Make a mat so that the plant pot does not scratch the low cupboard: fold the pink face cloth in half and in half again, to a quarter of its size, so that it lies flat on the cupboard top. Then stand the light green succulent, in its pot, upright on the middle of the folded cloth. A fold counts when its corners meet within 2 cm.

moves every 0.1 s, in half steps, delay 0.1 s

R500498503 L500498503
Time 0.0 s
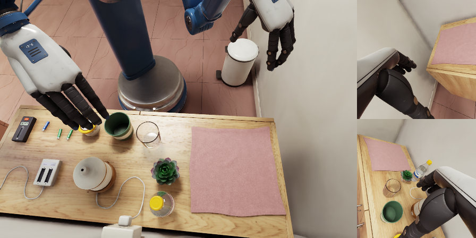C564 R434603322500600499563499422136t521485675i530648677m506649678r482650673l460647646e317595362 L560612367500600501437500578137t521516675i530351677m506351678r482350673l460353646e523641450

Li499500500m500502500
Li497500500m500528498r500515502l500503502
Li494500500m500561479r500559491l502531509
Li494500499m502575446r502583458l509576494
Li495500500m503551441r504567425l510584454
Lm502520460r503529441l505548435
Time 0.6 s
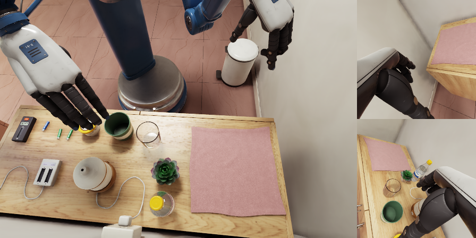C564 R434603322500600500563499422136t521485675i530648677m506649678r482650673l460647646e317595362 L560612367500600501437499578103t521516675i523355677m507429637r484430643l467416648e523641450

Lm501505485r501505474l502511452
Lm501501491r500500496l500500484
Lr500499494l501500494
Lm500500496r500498494l501500497
Lr500499496
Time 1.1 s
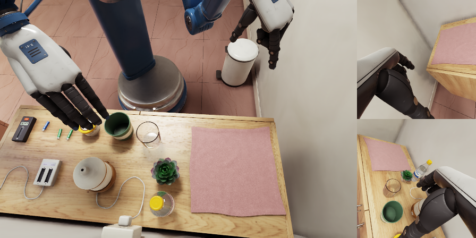C564 R434603322500600499563499422136t521485675i530648677m506649678r482650673l460647646e317595362 L560612367500600501437500578100t521516675i521352676m509438606r486443596l470445587e523641450

Ri499500500m500497500 Ll500500499
Ri497500500m500473498r500485502l500497502
Ri494500500m501438479r501441491l502469509
Ri493500499m502425446r502417458l509424494
Rm503448440r503434425l510416453
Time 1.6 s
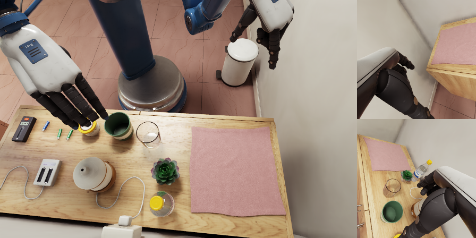C564 R434603322500600499563499422117t521484675i525648677m506597664r483603669l462623654e317595362 L560612367500600501437500578100t521516675i521352676m509438606r486443594l470445585e523641450

Rm502480460r502472437l506450436
Rl501488454
Rm500499492r501500493l500502481
Rm500500494r500500497
Rl501501496
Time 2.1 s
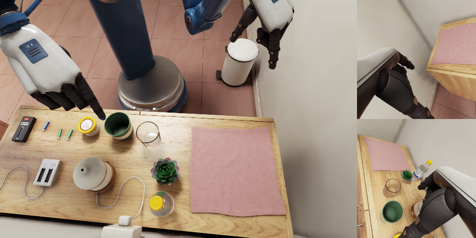C564 R434603322500600499563499422097t521484675i522643678m509562608r486557595l469555587e317595362 L560612367500600501437500578100t521516675i521352676m509438606r486443594l470445585e523641450

hold
hold
R514496495500498500500t500501500i499500500 L499504499499506499500t500499500i500508502e510504510
R527496485499494501500t500504501i500497500 L496510493496514496500t500495501i500512502e521508522
R539498477499492501500t500507501i500494500e512452463 L496518490496520493500t500493501i500513501e532512533
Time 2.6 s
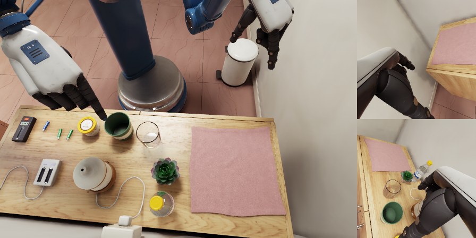C564 R436602320500600499564500423094t522486676i521642678m509562606r486557593l470555585e318592359 L560613366502600500441501581093t522514676i522360678m509438606r486443594l470445585e525642453

R544500474500492500500t500510501i500492500e526474464 L493522487496524493500t500491501i500511500e538512539
R550496468500490500500t500511501i500491500e561530463 L493524484494526494500t500490500i500509500e545510543
R557498464500488500500t500510500i500490500e583556462 L492524483493530493500t500490500i500509500e550508549
R563500461500488500500t500510500i500490500e580544462 L492524480492532491500t500490500i500510500e556504549
R563502461497488500500t500510500i500490500e574530464 L493520479490530493500t500490500i500511500e557500547
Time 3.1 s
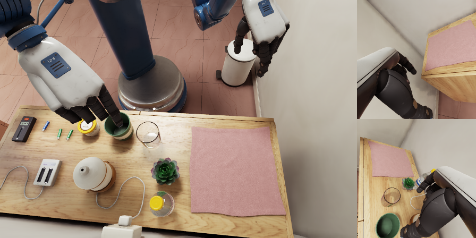C564 R450603311498600501571502430070t522503677i521626678m509562606r486557593l470555585e333595349 L559620360511599495463508593069t522498677i522377678m509438606r486443594l470445585e538644464

R563504461497488500500t500510500i500490500 L496514476490530496500t500489500i500511500e560492542
R560508461497488500500t500511500i500490500 L498508475490530496500t500489500i500510500e562484535
R561508460497490500500t500510500i500490500 L500502472489528497500t500489500i500510500e562480532
R561510460497490500500t500510500i500489500 L499500470489528497500t500489500i500510500e549482525
R561510460497490500500t500510500i500489500 L500498469489528497500t500489500i500511500e531486515
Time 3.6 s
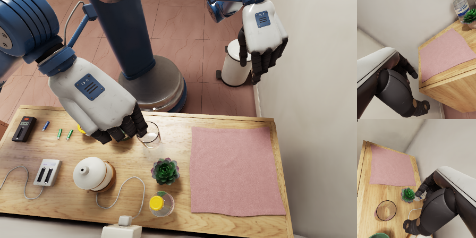C564 R466605300495600500578504438045t522519677i522609678m509562606r486557593l470555585e352600341 L559622351514598486489516598042t522480677i522395678m509438606r486443594l470445585e554639472

R560512461497488500500t500510500i500489500 L500500469487528496500t500490500i500505500
R559512460496488499500t500510500i500494500 L500500469487528496500t500490500i500505500
R560512458496490499500t500510500i500495500 L499498470489530497500t500501500i500501500
R560512461497492500500t500506499i500491498m500500499r500501499l500500499 L500500469489530497500t500494499i500510498m500500498r500500498l501499498
R563514464496492501500t499500500i500498500m500501500r500500501l501500500 L502502470492530497500t499499500i499501500m500499500r500500499l501500500
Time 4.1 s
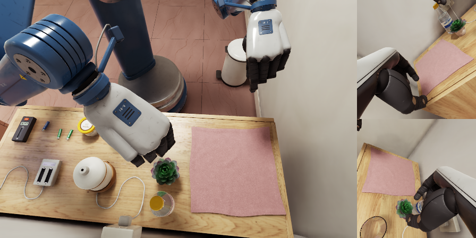C564 R482609288494600499584505446023t522534677i522596678m509562605r486557593l470555585e370602336 L559623342514596474516523596028t522470676i522403678m509438605r486443594l470445584e558636473

R561520468494494500500t499501500i499501500r500500501e568518495 L502508470496532496500t499496500i499500500m500500501
R560528473492496500500t500506499i500495499m500500499r500500499l501500499e566526502 L502510470501534496500t500501500r500500501l500500501
R560534475490498498500t500502500i499500500m500499500r500501500l500501500 L502514473504536496500t501490498i501510498m500500498r500500498l500499498
R560534475489498500500m500500501l500501500 L502514473507536496500t500499500i500500501m500499500r500500501l500499500
R561534477490498501500m500500501r500500501l500500501 L502516473507536496500t500500501i500499500m500500501r500500501
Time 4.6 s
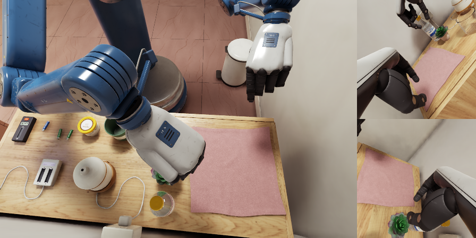C564 R498617279492600495586504449021t521536676i521596678m509561605r486558593l470556585e386605335 L559627333511596474546519587018t522462675i522408677m509438604r486443593l470444583e564629467

R561534477490500501500 L502514470507536496500t499502501i499495501r500500501l500501501
R560536478490500501500i500501500 L502516470507538496500
R560536478489500500500 L500514472509538494500t500499500e518442449
R560534478489500500500 L500514472509536494500l501500500e521434449
R560536478489498500500 L502514473509536494500e506436444
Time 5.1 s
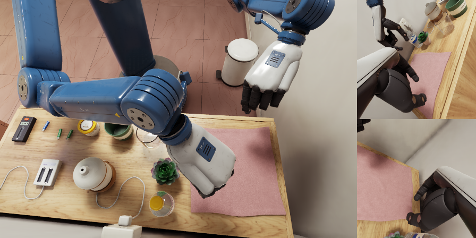C564 R514627272490599488586503450022t521536677i521597678m509562605r486557594l470556585e400607335 L559632325508597479574509567022t521464677i521403678m509438606r486443594l470445585e569615456

R560534475490498501500 L502516473507536496500
R558536477490498501500 L500516472507536496500
R557538478489496500500 L495520474506534494500
R553544480486492500500 L490526479503534494500
R544550482483486503500 L485538484499532493500
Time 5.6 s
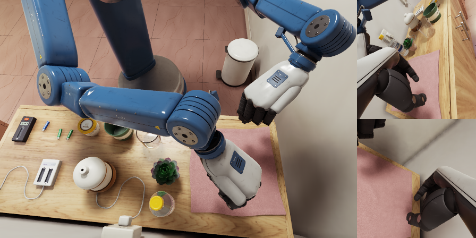C564 R530637265488597481588502453022t521536677i521597678m509562605r486557594l470556585e414606337 L559638318506598483592502539022t521464677i521403678m509438606r486443594l470445585e565602441

R536558488482478504500 L478550488492530494500
R526556489482476504500 L475554494490526496500
R518548493486480503500 L477544497492520497500
R511530497489486500500 L484526498493512498500
L493510501496506499500
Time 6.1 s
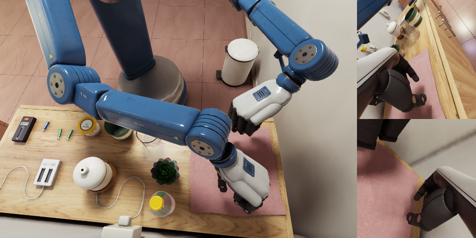C564 R537650261488594467595501469022t521536677i521597678m509562605r486557594l470556585e418608339 L553650315505597476598500519022t521464677i521403678m509438606r486443594l470445585e560604437

R497502503
hold
R499498501500500500500
hold
hold
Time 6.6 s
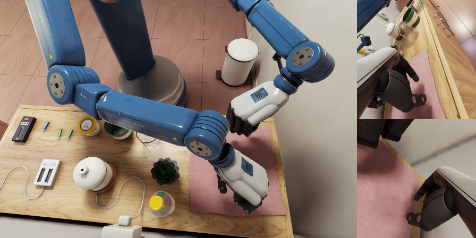C564 R537650260489593466595500470022t521536677i521597678m509562605r486557594l470556585e418609339 L553650315505597475598500518022t521464677i521403678m509438606r486443594l470445585e560604437

hold
hold
R500494506 L498494507
hold
R500494506 L500496506
hold
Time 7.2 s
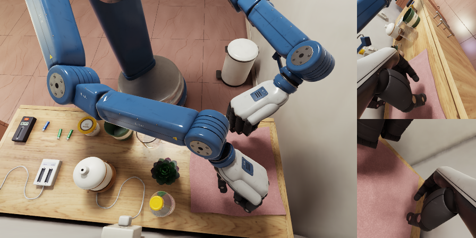C564 R537650261489593466595500470022t521536677i521597678m509562605r486557594l470556585e417609339 L553650315505597475598500518022t521464677i521403678m509438606r486443594l470445585e560604438

hold
R504504499496494501500 L496504501497506500500
R509512494490488501500 L489512500494512500500
R513522490484482501500 L483524497489518500500
R514528486480476503500 L479530495486522500500
R516532485480476503500 L479534495486524500500
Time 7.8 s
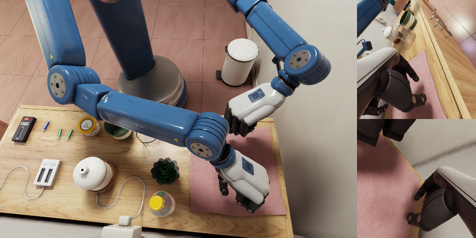C564 R539653258491590457598499479022t521536677i521597678m509562605r486557594l470556585e418609340 L550654314502595469600500508022t521464677i521403678m509438606r486443594l470445585e558606437

R516530487483478503500 L482534495489522500500
R510530493487484501500 L487530498492514500500
R504526499492492500500 L492526500494508500500
R500520500496496499500 L497520503
R499516501 L500512503
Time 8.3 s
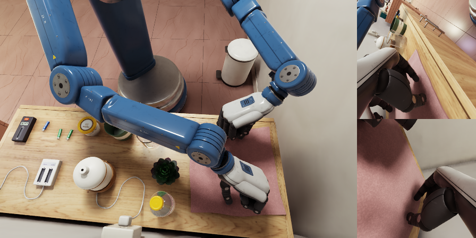C564 R542660255497584446600500493022t521535677i521596678m509562605r486557594l470556585e418611341 L546662312497592461600500493022t521464677i521404678m509438606r486443594l470445585e555607436

R499516501 L500512503t501500500
R499516501
Rt502501500
Li500498500
Rt502503500i500500501 Lt502498500i500501500
Rt501506500i500496500 Lt501495500i500504500
Ri500496500
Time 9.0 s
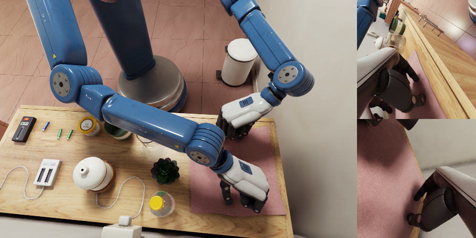C564 R543661255497584445600499494021t520536677i521595678m509561605r486557594l470556585e418611341 L546662312497592461600500494022t520464676i521404678m509438606r486443594l470445585e554607435

Rt502506500i501495500 Li500505500
Rt502506500i501495500 Lt502495500i501506500
Ri501494500 Lt502495500i501506500
Rt502506500i501494500 Lt502495500i501507500
Rt502506500i501498500 Lt502495500i501508499
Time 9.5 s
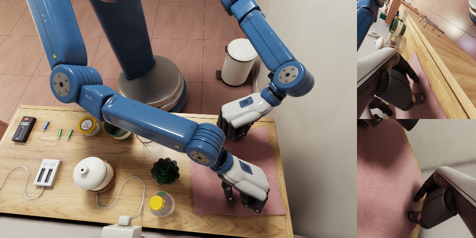C564 R543661255498584445600498494013t520543677i521592679m509561605r486557594l470556585e418611341 L546662312497592461600501493015t520459677i521407679m509439606r486443594l470445585e554607435

Rt501506500i500498499 Lt501495500i501509499
Rt501506500 Lt501495500i501509499
Rt502506499 Lt502494500
Rt502507499 Lt502494500i501508499
Lt501494499i501508499
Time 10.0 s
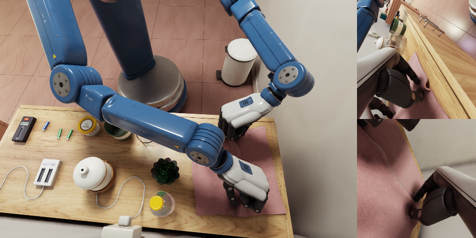C564 R543661255498584445600498494006t520550677i521593678m509562606r486557594l470556585e418611341 L545662312496592461600501493006t520453677i522413679m509439606r486443594l470445585e554607435

Lt501494499i501508499
Rt501503500i500498500 Lt501495500i500504499
Rt501503500
Rt501504500 Lt501496500
Rt501504500 Lt501495500
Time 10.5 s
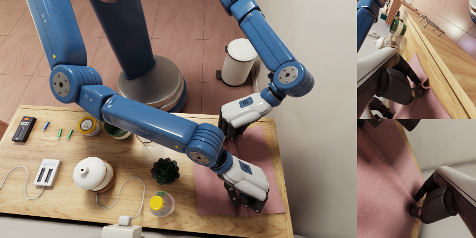C564 R543661255499584445600498494001t520555677i521592679m509562606r486557594l470556585e418611341 L545662312496592461600501493000t520447677i522416679m509438606r486443594l470445585e554607435

Rt501504500 Lt501494500
Rt501504500 Lt501494500
Rt501504500 Lt501493499
Rt501504500 Lt501497499i501505499
Ri500497500 Lt503486495i503517495m500500497r500500498l500500498
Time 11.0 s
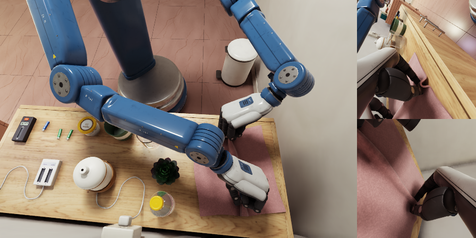C564 R543661255499584445600498494000t520560677i521592679m509562606r486557594l470556585e418611341 L545662312496592461600501493000t520442677i522415679m509438606r486443594l470445585e554607435

Rt502511496i502485496m500500498r500500498l501500498 Lt504474490i505529490m500501495r500500496l501500496
Rt504523490i505473491m500499495r500500496l501500496 Lt505467486i507536485r500500496
Rt504530486i506465487r500500496 Lt505467485m500500495r500500496l501499496
Rm500500495r500500496l501501496 Lm500500495r500500496l501499496
Rm500500495r500500496l501501496 Lm500500496r500500496
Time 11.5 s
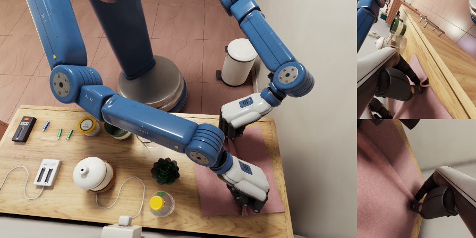C564 R543661255499584445600498494000t522566675i522588678m509561601r486557590l470556581e418611341 L545662312496592461600501493000t520441677i522418679m509439599r486443589l470444579e554607435

R494514503m500500496r500501496 L507510504m500500496r500499496l500499497
R497500503m500500496r500501496l500501497 L510498504m500500496r500499496l500499497
R503484503m500500496r500501496l500501497 L517480506m500500496r500499496l500499497
R513456504501502504500m500500496r500501496l500501497 L521456507m500500496r499499497l500499497
R520430506m500500496r499501497l500501497 L523432509501502499500t504469487i506531487m500499496r499499497
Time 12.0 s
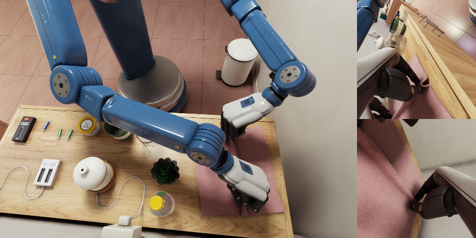C564 R544659255497584446600499494000t522565675i522587678m510562594r486558583l470558576e419610340 L548660312497592461600501494000t520441677i522419679m509438593r486442582l470442574e556606436

R524414510500502500500t503528487m500501497r499501497l500501497 L525422509t503476491i504524491m500499497r499498498l500499498
R528420509m500502498r499502498l500501498 L530422507500502500500t502482494i503518494m500499497r500498498l500499498
R541426508500504500500m500502498 L544428505500502500500m500498498r500498499l500499499
R554432506r500502499 L558434505m500499499r500498499
R562436507 L568438507500502500500t502483494i503517494
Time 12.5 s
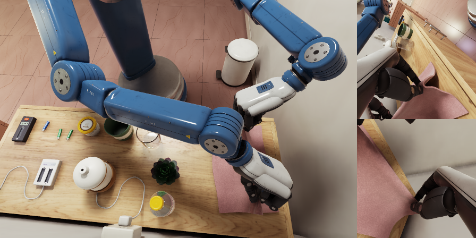C564 R552640256496584446600499492000t522565675i522587678m510564589r485560580l469559572e429601338 L557641313497592461600500492000t520441677i522419679m509436588r486440579l469441571e561596434

R566438508499502501500 L572440508500504500500
R566438508499504501500 L572440508
R562440507 L566442505501502499500t502481493i503519493
R549452508499502499500 L554454506t503478492i504522492m500500501l501500501
R534466506 L537466506t503475490i504525490
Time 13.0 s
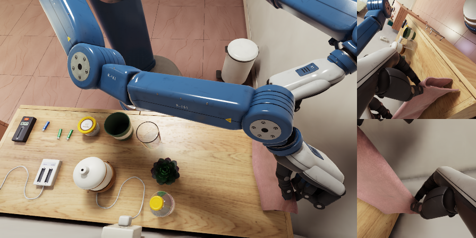C564 R569624257494585447599501490000t522565675i522587678m510564589r486561579l469559572e447588341 L575626314495592461599501489000t521441677i523419679m509436588r486439579l469440571e565579429

R515482504 L518482505500500497500t504472489i505528489
Lt503475490i504525490
Lt502476491i503524491m500500499
Lt501483494i501517494
R500496503
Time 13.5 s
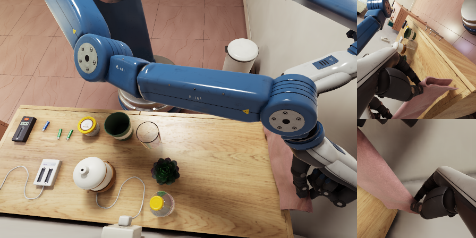C564 R572622257494584447599500489000t522565675i522587678m510564589r486561579l469559572e449587341 L579623314495592462599500489000t520441677i522419679m510436589r486439579l469440572e565575428

R500496503
hold
hold
L497496506m500500501
hold
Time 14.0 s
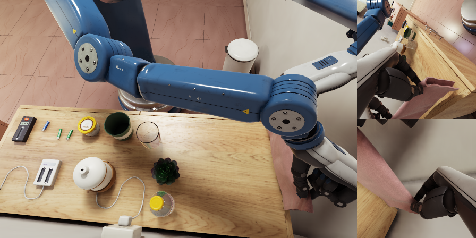C564 R572622257494584446599500489000t522565675i522587678m510564589r486561579l469559572e449587341 L579623314496592462599500489000t521441677i523419679m510436588r486439579l469440572e565575428

hold
hold
hold
hold
hold
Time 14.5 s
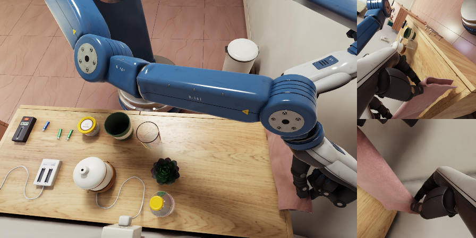C564 R572622257494584446599500489000t522565675i522587678m510564589r486561579l469559572e449587341 L579623314496592462599500489000t521441677i523419679m510436589r486439579l469440572e565575428

R480508505 L480510508
R460522508e469522491 L460524511
R440542508e448538489 L439542512t502481493i502519493e497554514
R431554509e439548492 L428550512t502483494i502518494
R425564509e435552496 L425560512t502481493i503519493
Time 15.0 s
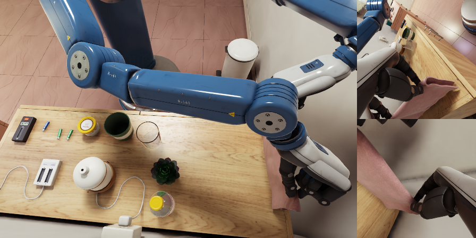C564 R564627258494584446599500489000t522565675i522587678m510564589r486561579l469559572e436596338 L570629315497592462599499489000t521441677i522419679m510436589r486439579l469440572e566588433

R425566509 L426564513t503478492i504522492
R426568510 L426566513t503475490i504525490
R428566512 L429564513t503472489i504528489
R431564512 L431560512t504469487i506531487
R432560510 L433558512t504472489i505528489
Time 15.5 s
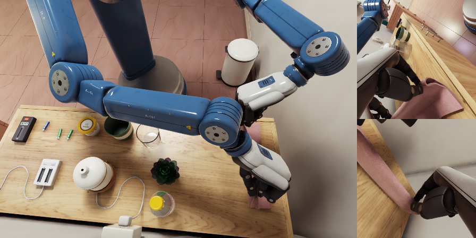C564 R545645260495584446599499490000t522565675i522587678m510564589r486561579l469559572e416608339 L551647317497592462599499489000t520441677i522419679m510436589r486439579l469440572e561605439

R439556509 L439552512t503478492i504521492m500500499r499499499
R446548508 L446546511t502481493i503518493
R460536508 L460534508t503478492i504522492
R473522507t503527487i505470488 L474522505t502482494i503519494
R487508504t502516492i504478492m499500503r500499502l501499502 L489508505t502490496i502512496m499500503r500501502l501501502
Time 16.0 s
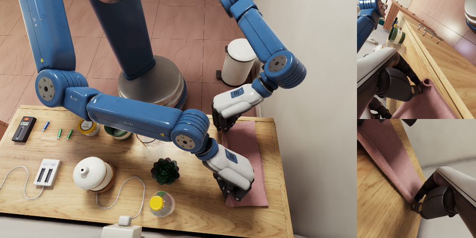C564 R531658262495584446599499489000t522565675i522587678m510564589r486561579l469559572e403615341 L538659319497592462599499489000t521441677i523419679m510436588r485438579l469440572e556614442

Rt500493499i501493498m499499506r500497509l501498504 Lt501506499i500499498m499501506r500502505l501502505
R500498503t500478501i500504500m499498513r500498508l501497509 Lt501516499i499490499m499501510r500503512l502504509
Rt499477502i499507501m500499508r500499505l501498506 Lt501517500i499488500m500501507r500502507l501503509
Rt499482501i499508501r500500503l500499503 Lt500513500m500500504
Rt499494500i499503500m500500503r500500503l500500503 Lt500504500i499497500m500500503r500500503
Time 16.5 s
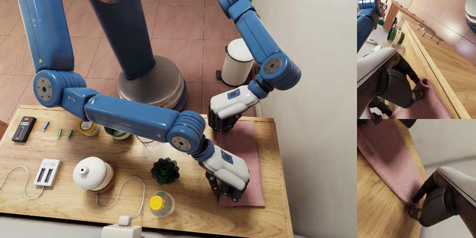C564 R530659262494584446599500489013t522543677i522591678m509562600r486558588l470556580e403615341 L537660319496592462599500489014t522458676i522409678m509437599r486442589l470445582e556614442

Rt500501500m500500503r500500503 Lm500500503l500500502
Rt500502500i499500500m500500503r500500503 Lm500500503r500500503
Ri500499500m500500503r500500503l501500502 Lm500500503r500501502
Rr500499502 Lm500500503
Lt500498500i500503500m500501502
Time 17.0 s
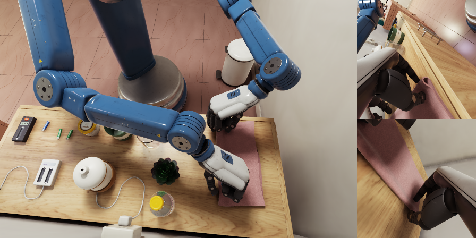C564 R530659262494584446599500489015t521541676i522592678m509562605r486558593l470556584e403615341 L537660319496592462599500489016t522460676i521407678m509438603r486443593l469445585e556614442

Lt500494499i501506499m500501498r500500497l501499497
R500494503t500497500i500503500 L500494503t500493498i501507498m500500497
R497482503t500495500i500505500 L497482503t500498499i500502499l501500498
R494466503500502500500t500498500i499502500 L494466503t500503501i499496501m500500502r500500501l500500501
R493452507503506497500t500496500i499504500 L494452503501496501500t500510502i499490502m500500503r500500503l500500502
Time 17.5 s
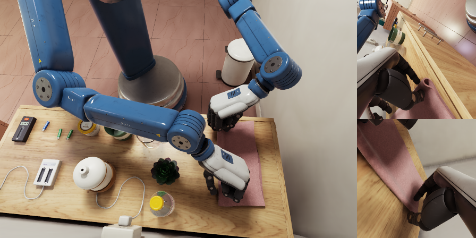C564 R529656262494584446599500489020t521537676i522596678m509562605r486557594l470556585e402614340 L536657319496592462599500489009t522455675i522412677m509438602r486443591l470444582e556614442

R494448511506510497500t500494500i499506500 L497448500504492501500t500512501i499488501m499500503l500500502
R497456514510518496500t500490500i500509500 L506458494506484503500t500513500i500488500
R503470517516526493500t500491500i500508500 L513468487508476503500t500512500i500489500m500500501
R505480520518530493500i500505500 L519478488511472503500l501500501
R508482523517532492500 L520478486511472503500
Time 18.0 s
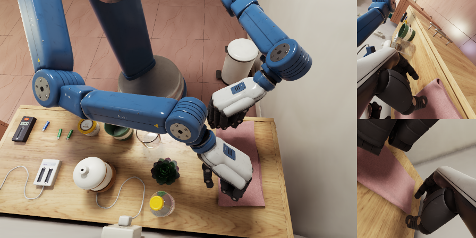C564 R529647266491590458596496471036t521526676i521606678m509562605r486557594l470556585e405614340 L538648317500595468600502506036t521473676i522394678m509438605r486443593l470444584e557610440

R507482524517532492500 L521480488508472503500t500501500
R505484526519532490500e532502505 L521480488508472503500
R505482523517532492500 L521482488510470502500
R504482521518532493500 L521480488511470503500
R505482523518532493500 L523480486508472503500
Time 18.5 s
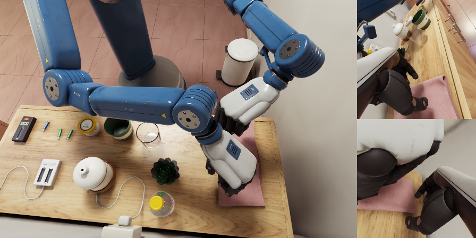C564 R530643272490597477583495444037t521526676i521607678m509562605r486557594l470556585e411615342 L544643313504598479595503532038t522474676i522393678m509438605r486443594l470444585e557606437

R505482523517532492500 L523480486508472503500
R505484523517532492500 L521480488510470502500
R503486523519532490500 L520480486510470502500
R501486524517530489500 L520482486508470503500
R500488525516530487500 L520488486507470502500e504476487
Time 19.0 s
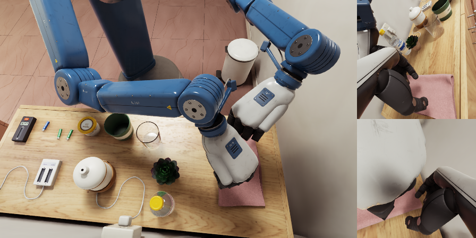C564 R531640279496600496563499422037t521526676i521607678m509562605r486557594l470556585e416618345 L550639309505599490582502557038t521474676i522393678m509438605r486443594l470444585e557602434

R498490527512530486500 L520490486507470502500e502478487
R497492528510530485500 L521492488507470502500
R495494530510530482500 L519496485506468503500
R495496530509530480500 L519498485504468501500
R494496528509530480500 L520496486504468501500
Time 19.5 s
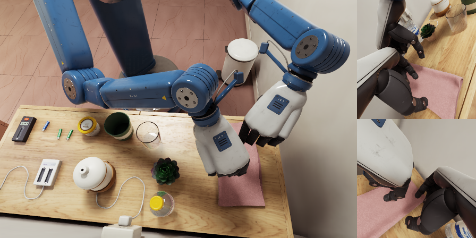C564 R531638286514599505539499408037t521526676i521607678m509562605r486557594l470556585e416626351 L556638305503600499562498578038t521474676i522393678m509438605r486443594l470444585e558598432

R494496531509530480500 L520494486506468503500
R494496531509528480500 L520496486506468503500
R494498531509528480500 L520496486504468501500
R494496531510530482500 L520496486504468501500
R495496532510530482500 L520498486507468502500
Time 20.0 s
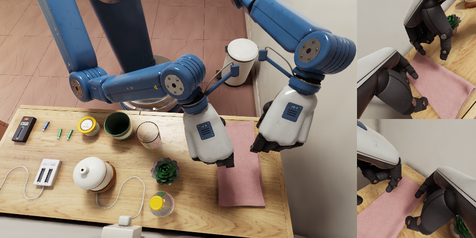C564 R530637293534594507512503401037t521526676i521607678m509562605r486557594l470556585e414636361 L561638300499600506537495593038t521474676i522393678m509438605r486443594l470444585e557595429

R497496531509530480500e507528535 L519498488507468502500
R495498530507528482500 L519496488504470501500
R495498527507522485500 L516496490503474500500
R498498521506516489500 L511498495503482500500e497476489
R500498511504510496500 L506498500501490499500
